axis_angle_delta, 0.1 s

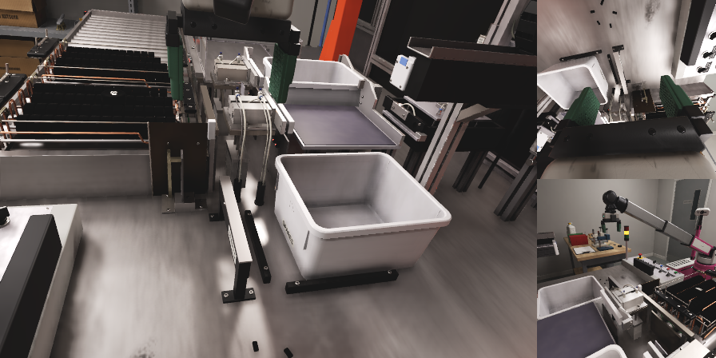R -155 -1088 413, 0 0 -100, 0 100 0, 94. Camera -502 -1025 537, 79 -27 -55, -24 -96 13

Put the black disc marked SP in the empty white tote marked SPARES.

position: 0.1 0.0 0.0
